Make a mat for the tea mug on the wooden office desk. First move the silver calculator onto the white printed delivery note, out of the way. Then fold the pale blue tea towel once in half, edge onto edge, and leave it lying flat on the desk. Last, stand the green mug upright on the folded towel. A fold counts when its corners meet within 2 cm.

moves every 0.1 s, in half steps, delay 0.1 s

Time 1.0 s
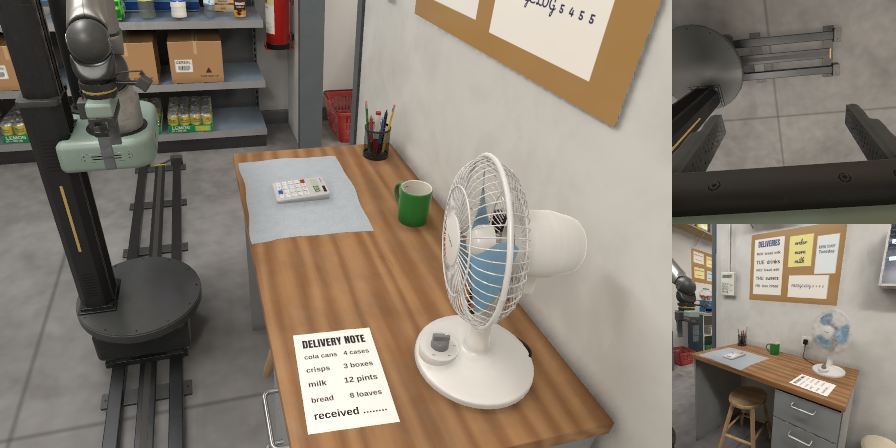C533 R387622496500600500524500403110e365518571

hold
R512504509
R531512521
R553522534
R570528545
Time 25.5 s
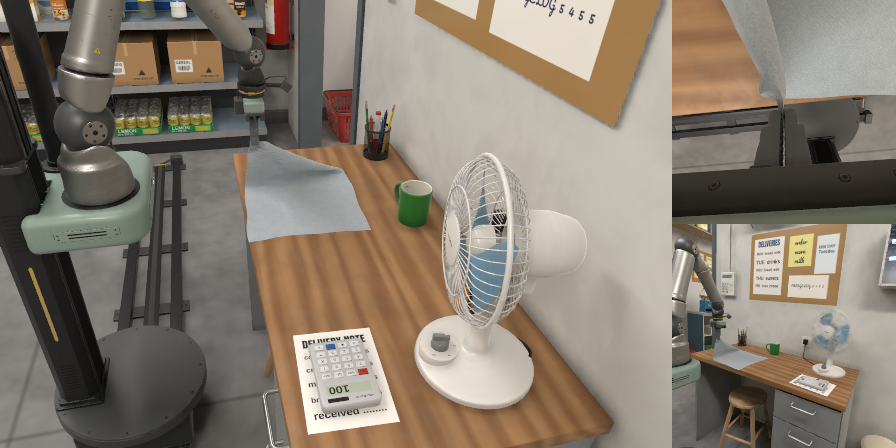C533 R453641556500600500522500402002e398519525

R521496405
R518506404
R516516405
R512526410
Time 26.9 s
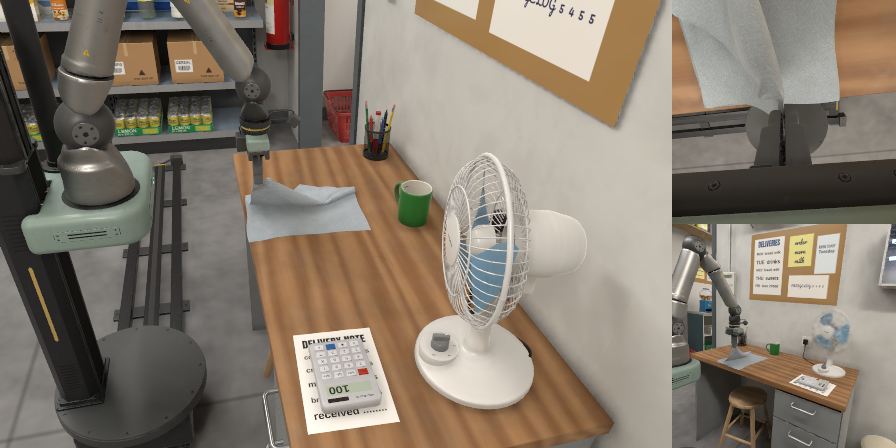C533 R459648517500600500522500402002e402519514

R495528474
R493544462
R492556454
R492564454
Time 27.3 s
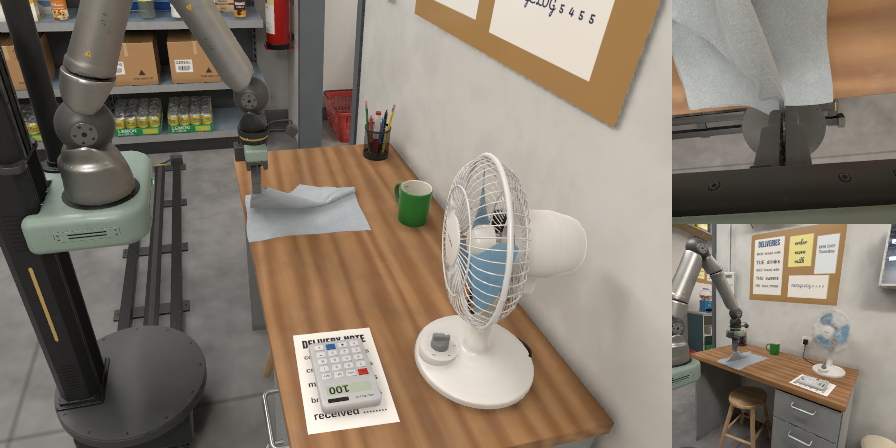C533 R458653512500600500522500402002e407520513

R492564460
R493560470
R494554477
R495540485
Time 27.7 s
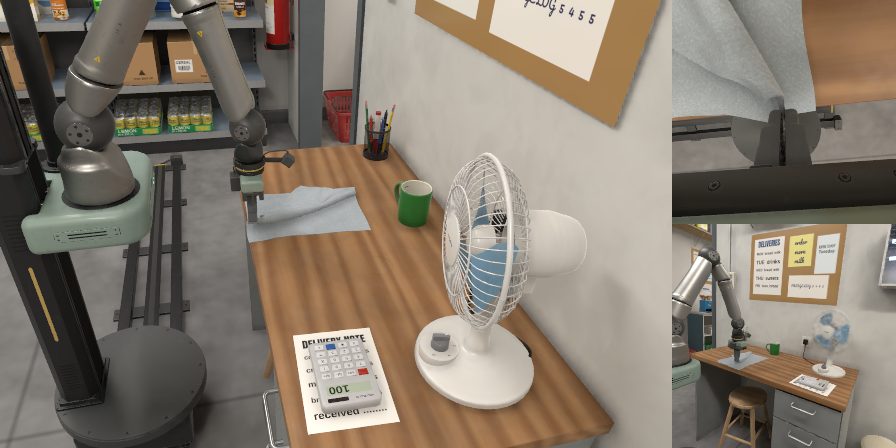C533 R457667504500600500522500402002e420526510

R495526491500500500518
R497514497
hold
hold
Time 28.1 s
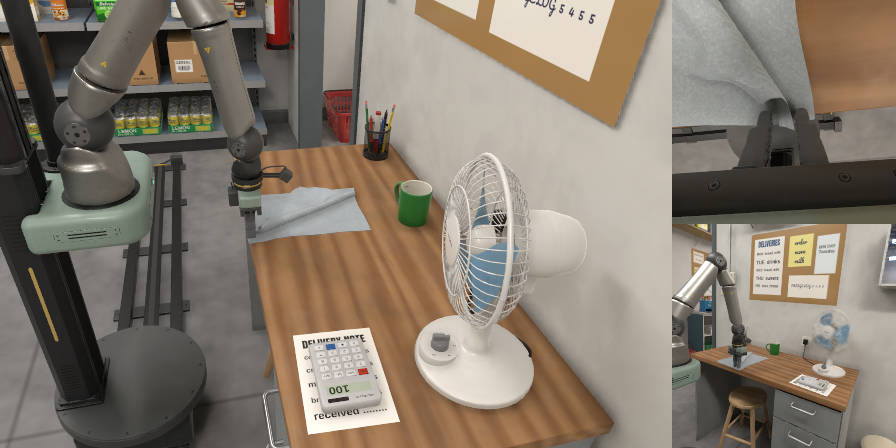C533 R455674501500600500522500402020e426530507

R501498497
R504498488
R504498477
R505502473
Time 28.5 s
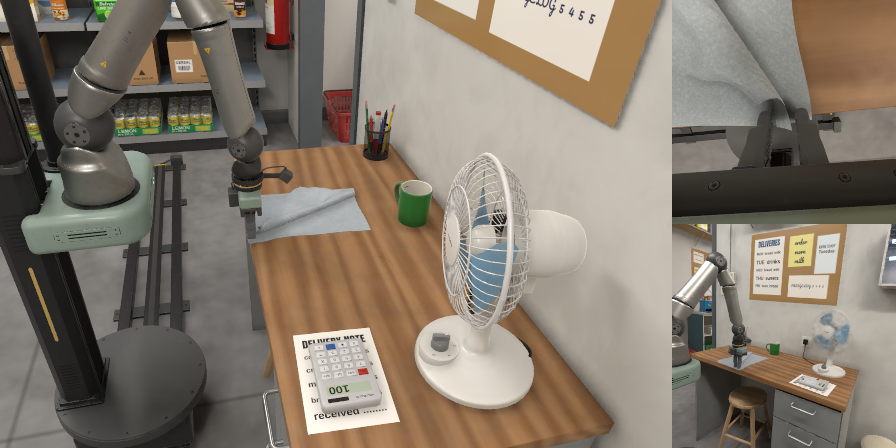C533 R456674500500600500522500402020e426530506

R505504473
R504508477
R504510482
hold
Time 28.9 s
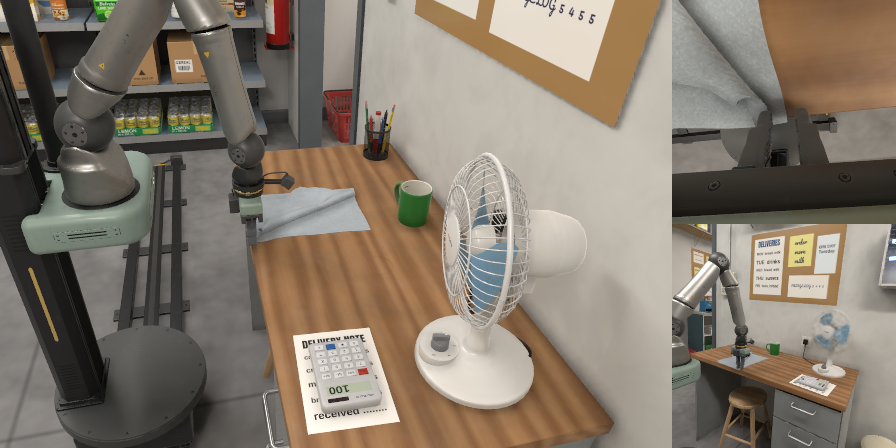C533 R457675494500600500522500402020e428531502

R501498497
R500486500
R500470500
R498452505
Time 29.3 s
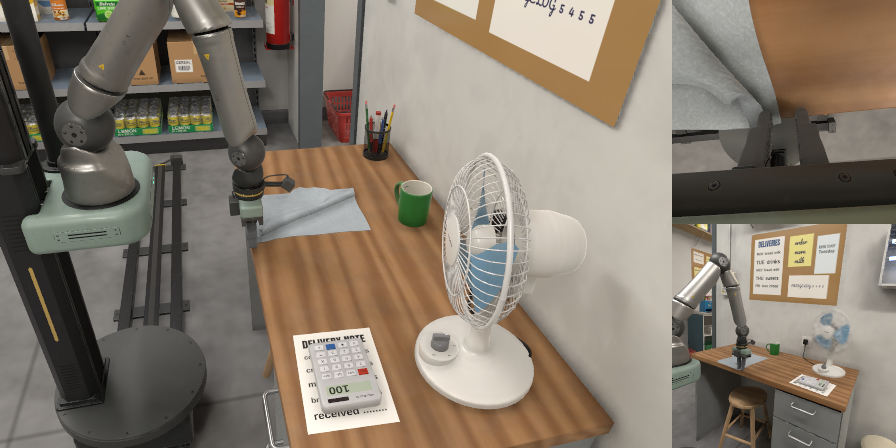C533 R457674493500600500522500402020e427530502

R499446509
R498466507
R498490501
hold
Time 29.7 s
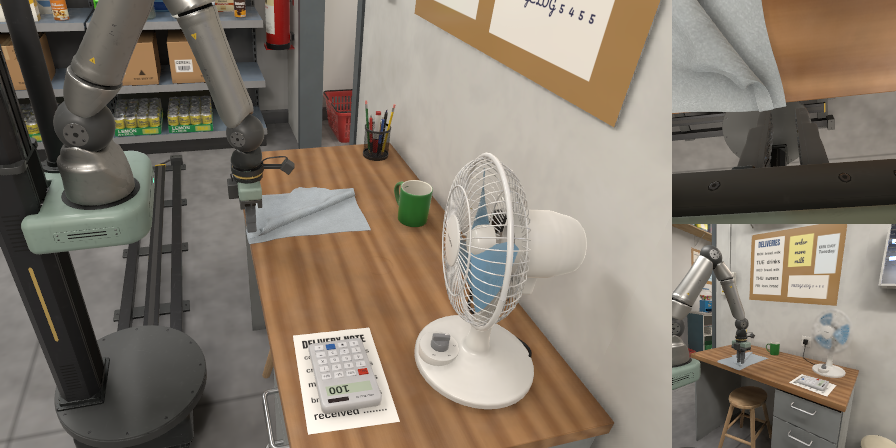C533 R457665494500600500522500402020e418525504

R500500500
R501500504
R509500520500498500500
R519498542500494500500
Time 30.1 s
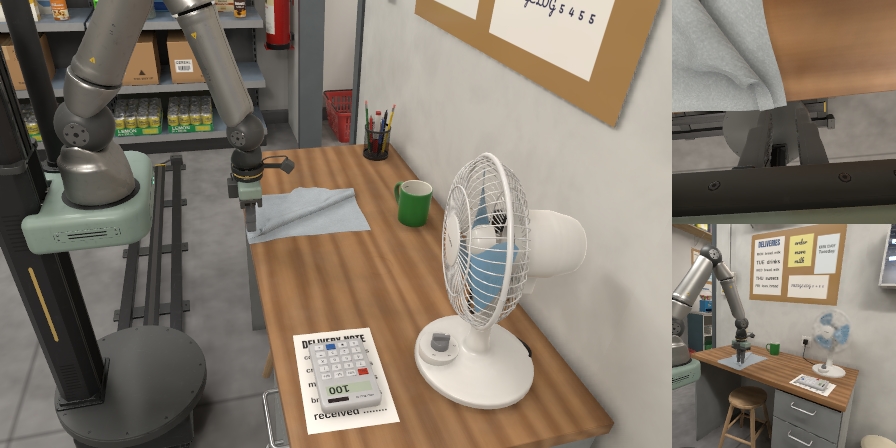C533 R457664495500600500522500402020e418525505

R530496564500492500500
R535494579500490500503e507508549
R540496587500488500500
R542496591500488500500
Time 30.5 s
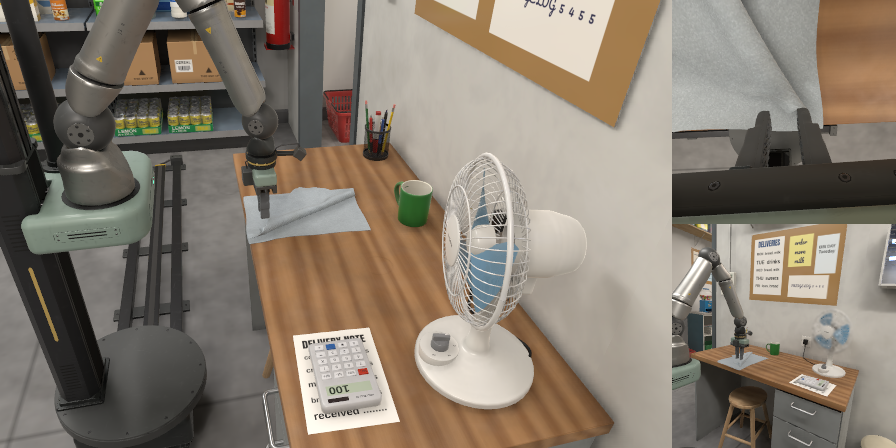C533 R464663510500600500529500404023e419526512

R542494591500488500500
R540494592500488500500
R542494591502486499500
R541496589502486499504
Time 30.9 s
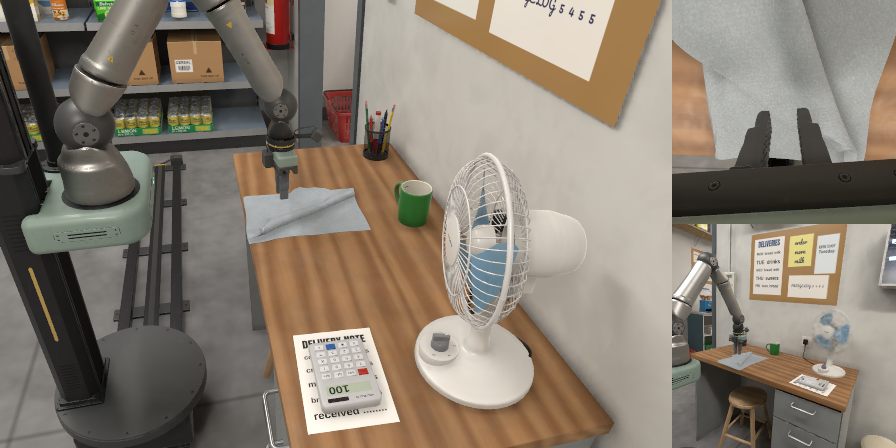C533 R473662531499600500538500407023e422529523

R541496589500488500500
R539496590500488500500
R537494584501488497500
R534494575501490497500
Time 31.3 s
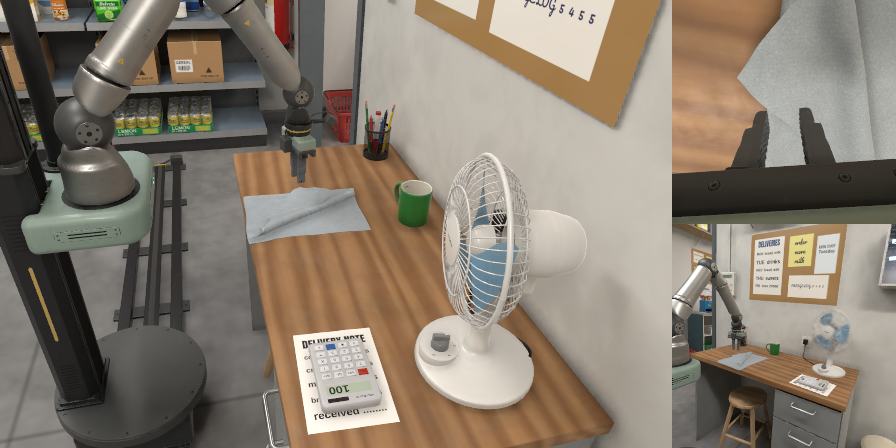C533 R482661551500600500547500412027e425534532

R525496557500494500500
R517500536500496500500
R509500518
hold
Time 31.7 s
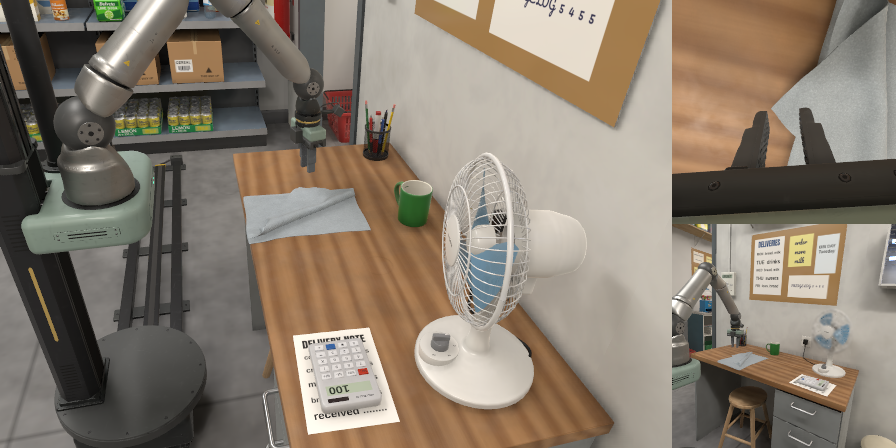C533 R487661562500600500551500414027e427538538

hold
hold
R494514496500502500500
R488532491500506500500
R481546490500508500500
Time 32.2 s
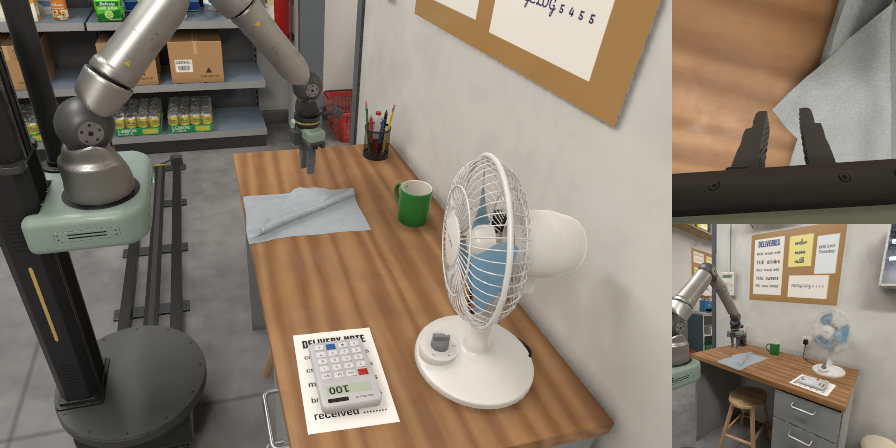C533 R486663561500600500550500413027e428539538

R479552489500510500500
R485546493500508500500
R492534496
R497526497
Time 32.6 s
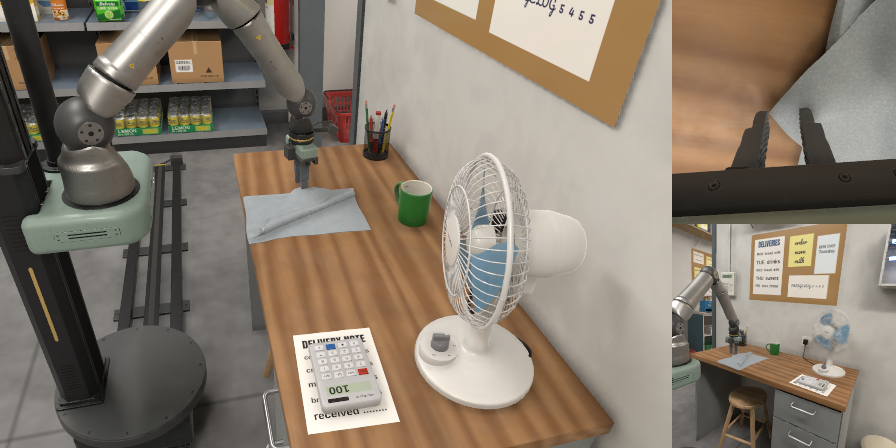C533 R483672560500600500544500410027e431542540

R499522498500500500495
R501512497
R502508495500500500490
R502508493
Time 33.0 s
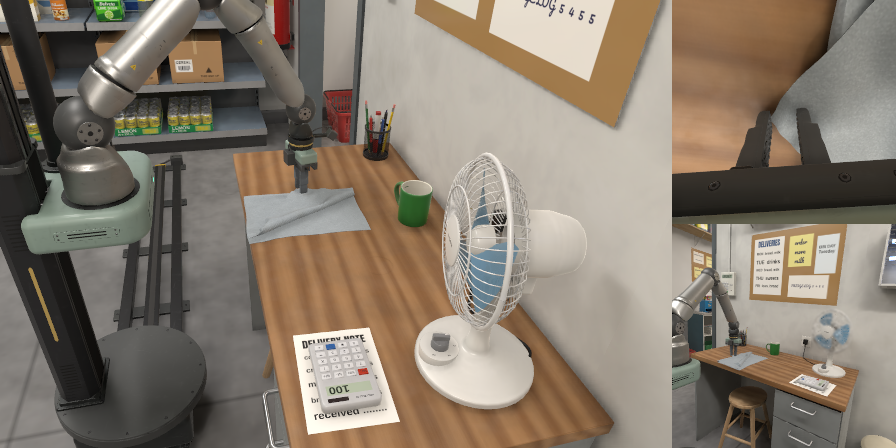C533 R483676559500600500544499410016e432544541

R502508493501500502492
R503508490501500502492
R504508492500500500495
R503508490
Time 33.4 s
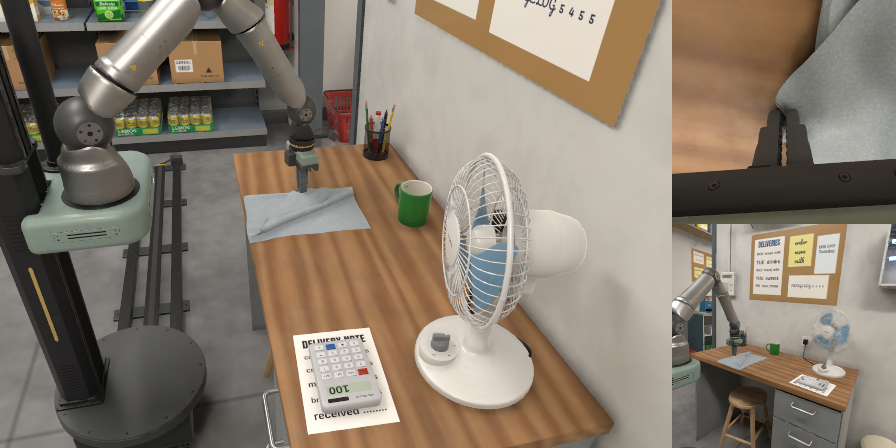C533 R484676557500600500544500410002e433544540

R503508490
hold
R501508496
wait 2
R500492483501496502500
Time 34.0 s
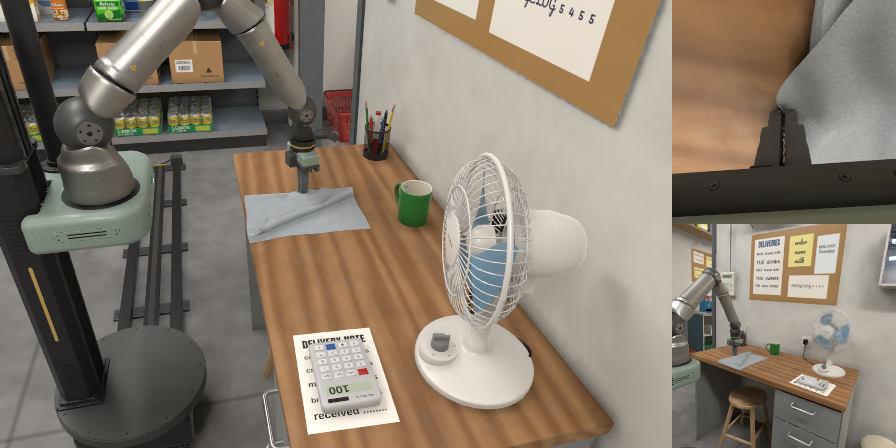C533 R484676556500600500544500410002e433544539

R501476468501494502500
R512458451500492500500
R525452440500488500500
R538458429500488500500
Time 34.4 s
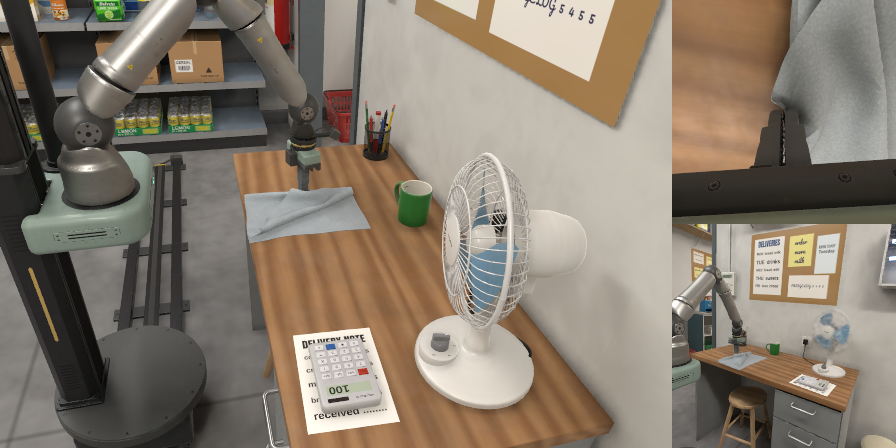C533 R485671550500600500548500412002e432541533

R547466425500490500500e509494461
R556478426498490501500
R561488429500490500500
R561498435500490500500
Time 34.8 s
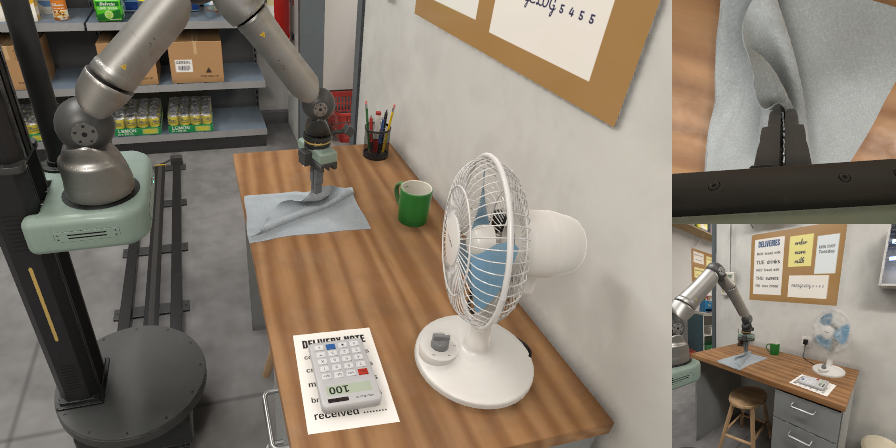C533 R495663534500600500555500416002e434539524

R557504445499492498500
R544508463499494498500
R527506475500496500500
R513502489
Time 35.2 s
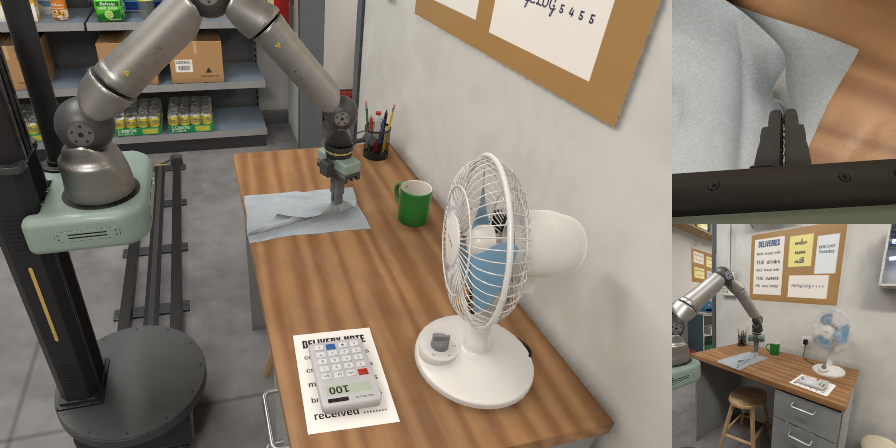C533 R507663522500600500560500420002e441544517

hold
hold
hold
hold
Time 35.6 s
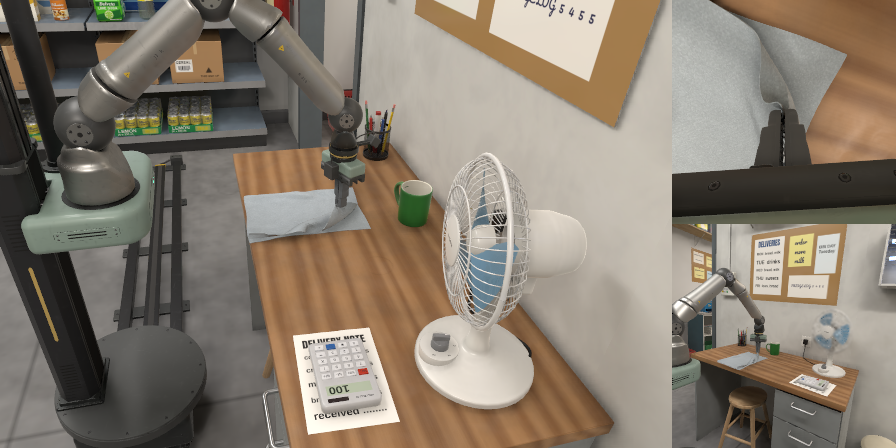C533 R509664520500600500561500420002e442545516

R519510493500496500500
R540520488500494500500
R553532483500492500500
R553538483500490500500
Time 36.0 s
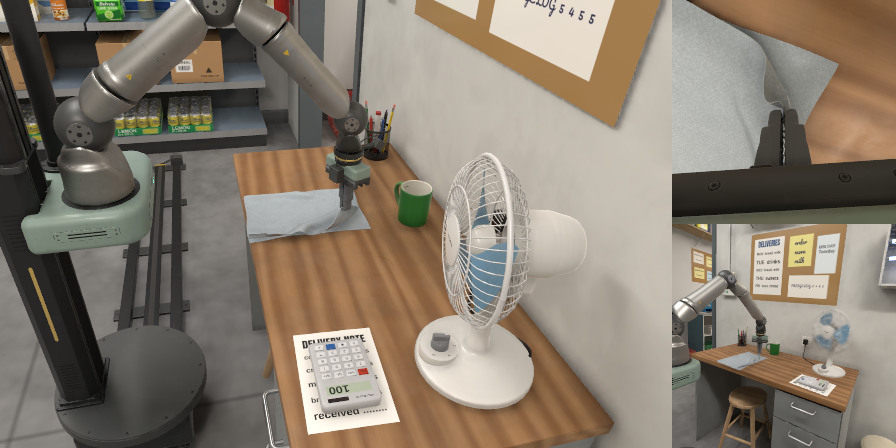C533 R513666519500600500562500422002e445548515

R542538487500490500500
R525530493499492498518
R512514498
hold
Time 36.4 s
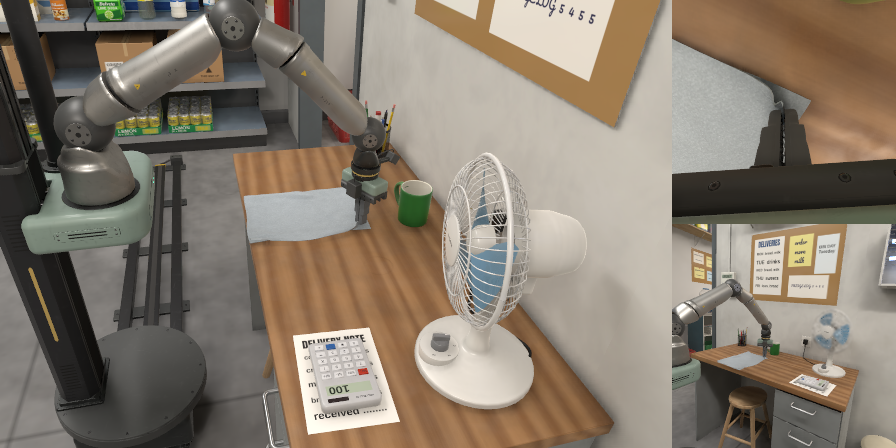C533 R522673516499600500567500426002e452558513

hold
R501500497
R510498492
R516498486
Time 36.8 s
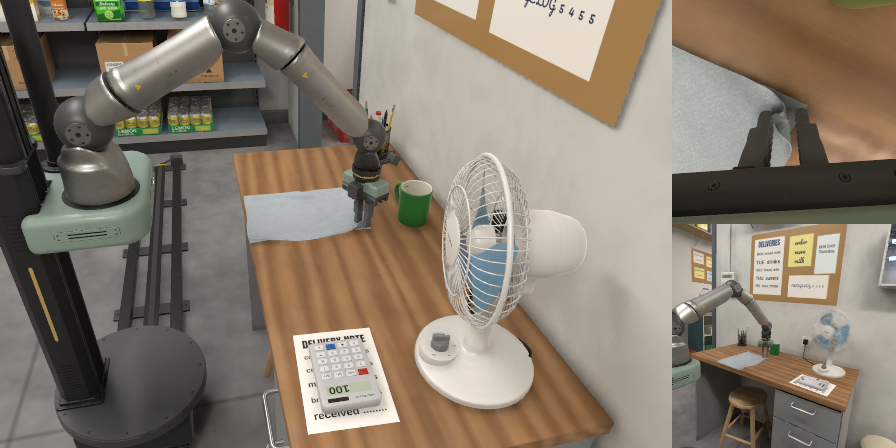C533 R523674516500600500568500426020e453558513

R518500481
R520504480
R517508483
R514510486
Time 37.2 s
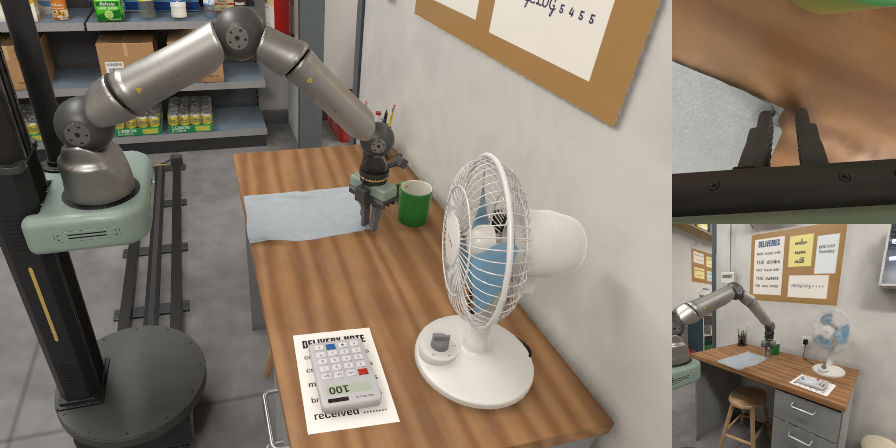C533 R528674511500600500568500426020e455561511

R508506493
R504498499
R500486500
R501470502
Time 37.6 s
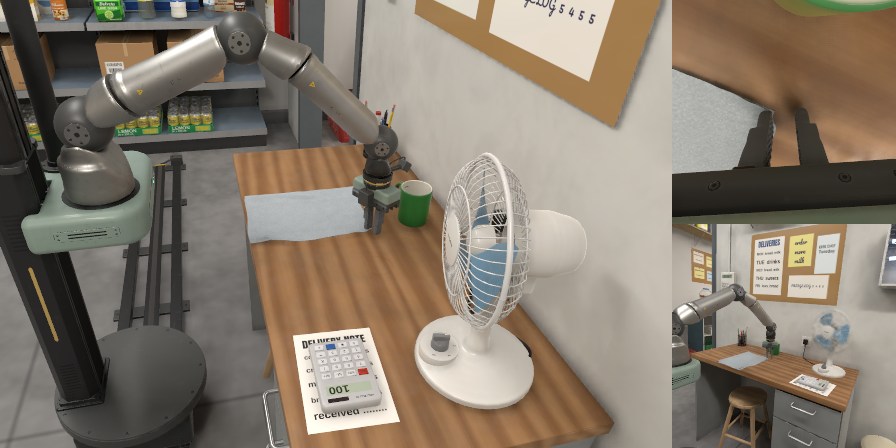C533 R529675510500600500568500426020e456563510

R502452512
R505446519
R505464513
hold
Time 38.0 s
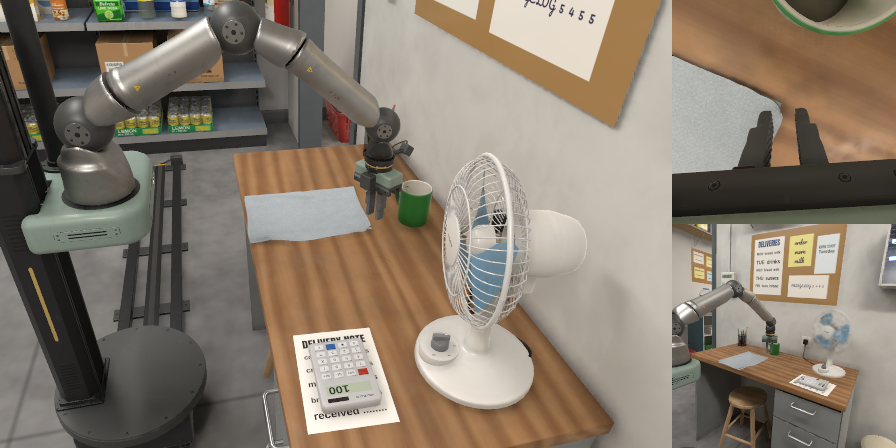C533 R530665513500600500568499427020e453559511

hold
hold
R504488501501508497507
R508476504502516495520
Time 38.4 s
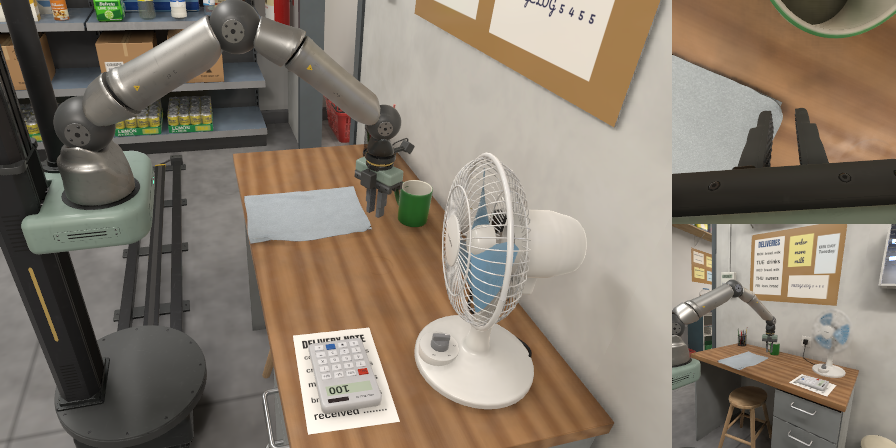C533 R530664513500600500567500426020e453558511

R511464507504522492500
R515456507504526492514
R518452508504530492500
R521452510503532490514
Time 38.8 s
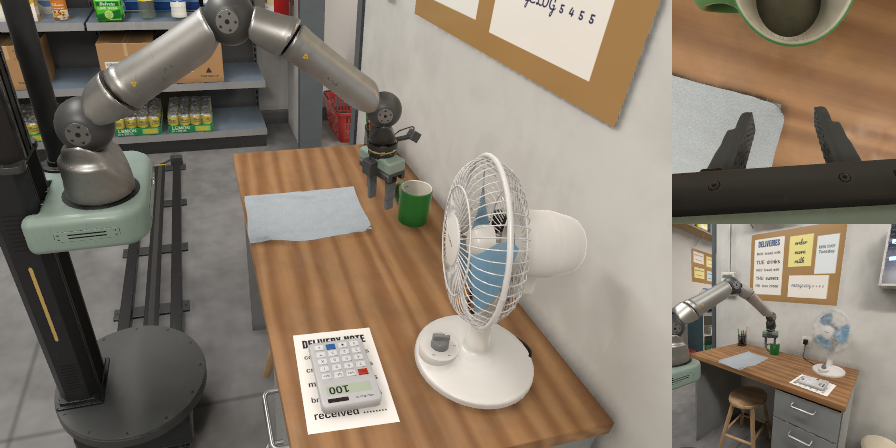C533 R532657514505600501555498416054e450554512

R524460513503532490500
R529466515503532490514
R535474519505532490500
R540482522504532488514
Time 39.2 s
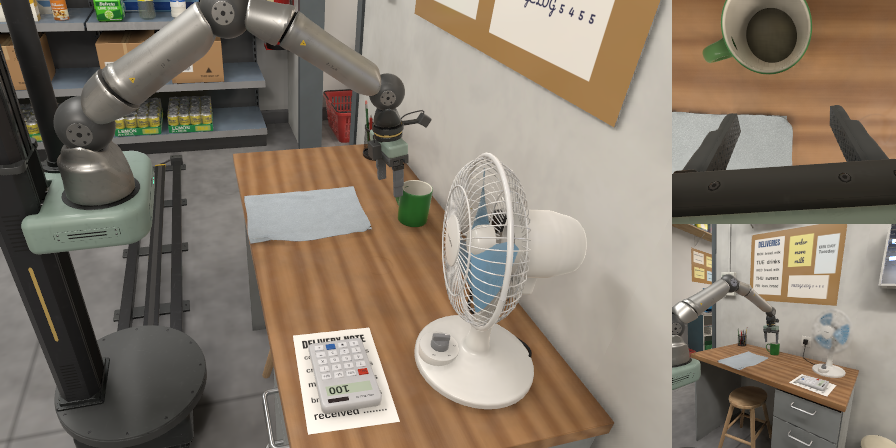C533 R539647517514599502529497404082e448552515

R543490525502532489500
R546492528503530490510
R544494527503528490500
R537496520504526492504
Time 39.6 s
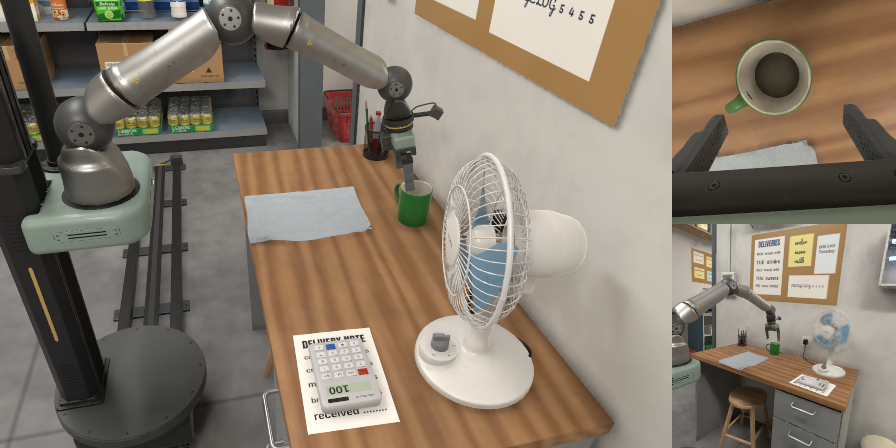C533 R549644523522598500505499400106e450556520

R527498516502518495500
R518500508501512496500
R508498505
hold
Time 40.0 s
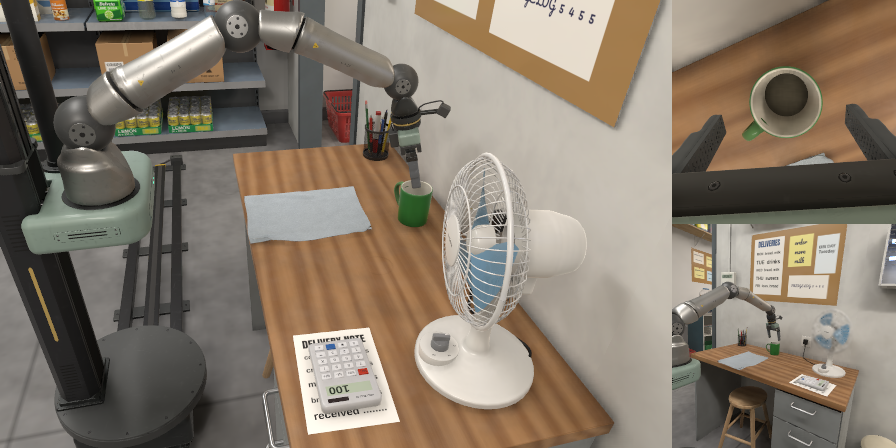C533 R554644526525597498492500400110e452561523

hold
R501514497500506500500
R503528497500512500500
R506540498500514500500
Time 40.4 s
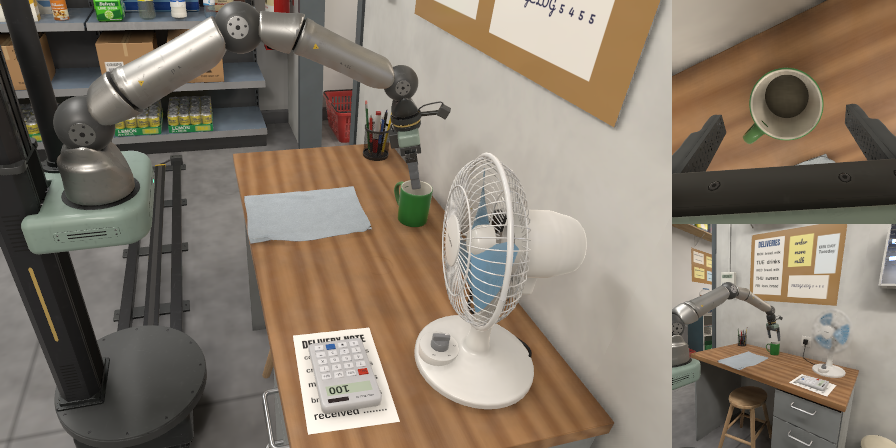C533 R554646526526597497489500401110e453561524

R509546497500512500500
R513552495
R514552497500502500500
R510542498
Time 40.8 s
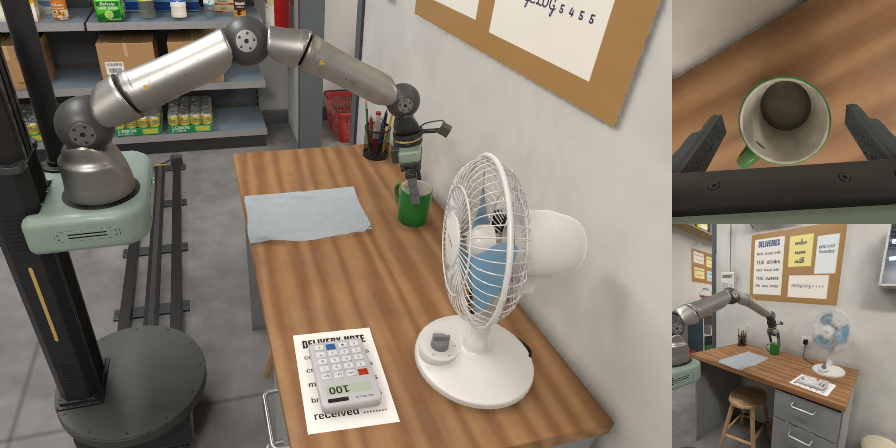C533 R556656525525597495483500402110e456568525

R508530499
R504516499
hold
hold
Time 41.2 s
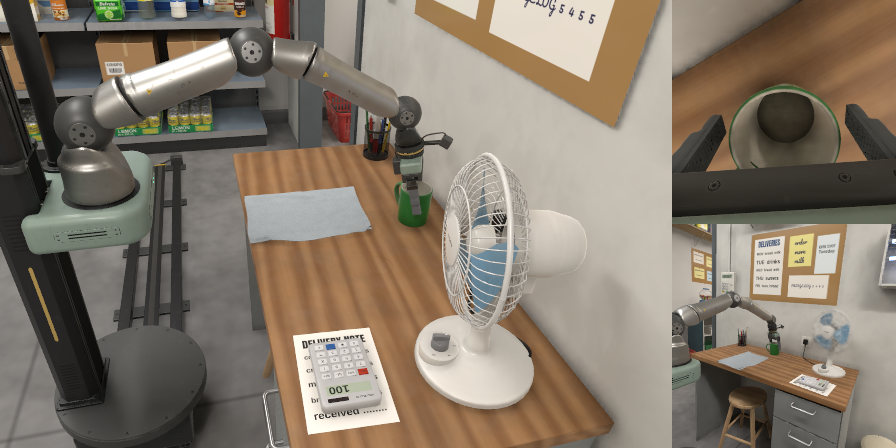C533 R558662525525597495482500402110e458574525

R500498500500500500460
R500500500500500500460
R500500500499500498460
R500500500500500500460
R500500500500500500490
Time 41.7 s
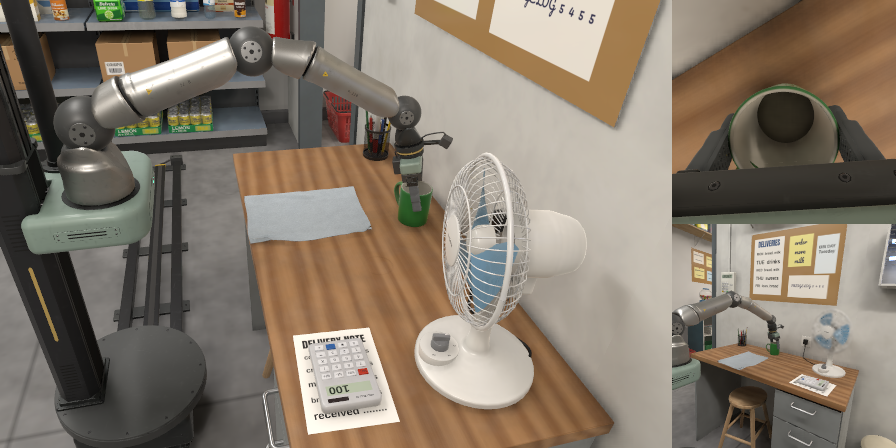C533 R558662525525597495482500402079e458573525

R500500500500500500490
R500500500500500500490
hold
hold
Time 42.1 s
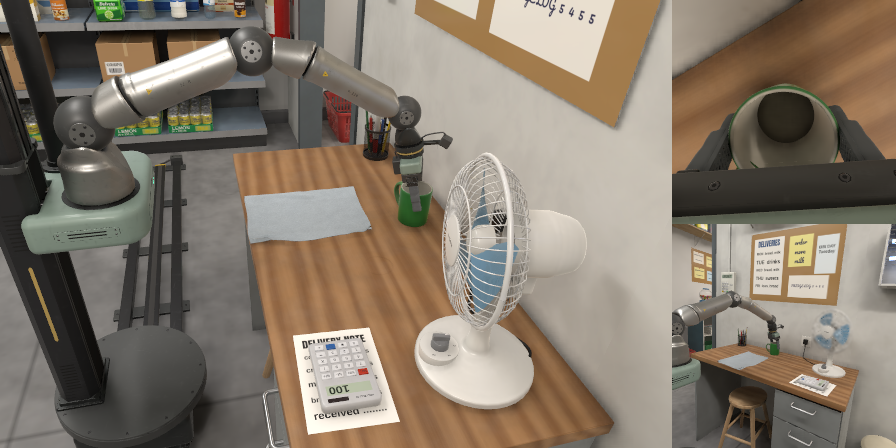C533 R558662525525597496482500402079e458573525

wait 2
R494478500
R485456501500502500500
R460446502500510500500
R433454503500518500500
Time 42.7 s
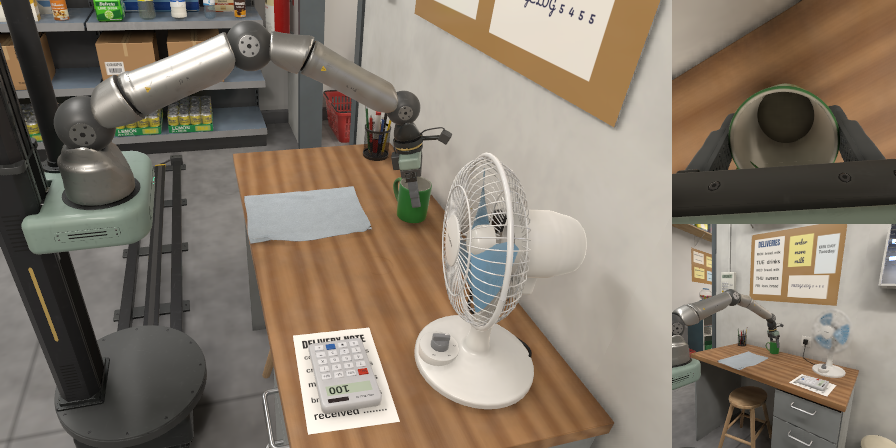C533 R556657525525597495482500402079e456569525

R412472504500524500500e440422539
R401492504500530500500e437432544
R398500505498532501500
R395498504499532503500
